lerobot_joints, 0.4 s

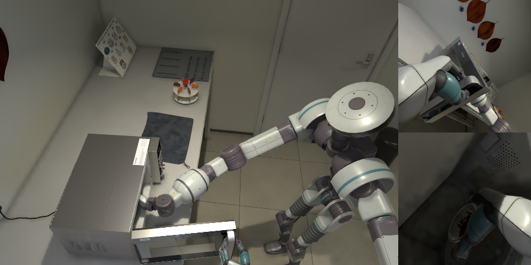R joints 75 2 -52 45 -32 -55 164, 1093 -48 112, 95 25 -21, 26 -97 0, 119, tips 22 -20 149, 30 132 152, 6 132 154. L joints 59 82 -60 113 2 26 162, 607 264 223, -6 -100 -8, -100 6 1, 0, tips 21 -45 151, 33 -70 153, 8 -63 149. Torso joints 538. Base. Camera 858 754 1439, -15 -66 -73, -98 20 2
{"right_j1.pos": 75.1, "right_j2.pos": 2.4, "right_j3.pos": -52.1, "right_j4.pos": 44.7, "right_j5.pos": -32.3, "right_j6.pos": -55.4, "right_j7.pos": 164.0, "right_grip.pos": 100, "right_thumb_x.pos": 21.5, "right_thumb_y.pos": -19.8, "right_thumb_z.pos": 148.8, "right_index_x.pos": 30.0, "right_index_y.pos": 132.2, "right_index_z.pos": 152.3, "right_middle_x.pos": 5.6, "right_middle_y.pos": 131.8, "right_middle_z.pos": 154.0, "left_j1.pos": 59.4, "left_j2.pos": 82.0, "left_j3.pos": -59.7, "left_j4.pos": 112.9, "left_j5.pos": 1.7, "left_j6.pos": 26.5, "left_j7.pos": 162.0, "left_grip.pos": 0, "left_thumb_x.pos": 20.8, "left_thumb_y.pos": -45.4, "left_thumb_z.pos": 151.3, "left_index_x.pos": 33.1, "left_index_y.pos": -69.9, "left_index_z.pos": 153.2, "left_middle_x.pos": 7.9, "left_middle_y.pos": -62.6, "left_middle_z.pos": 149.2, "t1.pos": 538.3, "forward.pos": 0.0, "left.pos": 0.0, "turn_left.pos": 0.0}

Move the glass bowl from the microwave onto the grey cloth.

{"right_j1.pos": 75.1, "right_j2.pos": 2.4, "right_j3.pos": -52.1, "right_j4.pos": 44.9, "right_j5.pos": -32.3, "right_j6.pos": -55.5, "right_j7.pos": 163.9, "right_grip.pos": 97, "right_thumb_x.pos": 21.4, "right_thumb_y.pos": -17.2, "right_thumb_z.pos": 150.0, "right_index_x.pos": 29.9, "right_index_y.pos": 132.1, "right_index_z.pos": 151.9, "right_middle_x.pos": 5.7, "right_middle_y.pos": 123.1, "right_middle_z.pos": 154.4, "left_j1.pos": 59.0, "left_j2.pos": 82.3, "left_j3.pos": -59.5, "left_j4.pos": 113.3, "left_j5.pos": 2.4, "left_j6.pos": 25.9, "left_j7.pos": 160.9, "left_grip.pos": 0, "left_thumb_x.pos": 20.5, "left_thumb_y.pos": -61.0, "left_thumb_z.pos": 146.2, "left_index_x.pos": 31.3, "left_index_y.pos": -59.3, "left_index_z.pos": 149.8, "left_middle_x.pos": 7.1, "left_middle_y.pos": -55.0, "left_middle_z.pos": 145.5, "t1.pos": 538.2, "forward.pos": 0.1, "left.pos": 0.1, "turn_left.pos": 0.0}
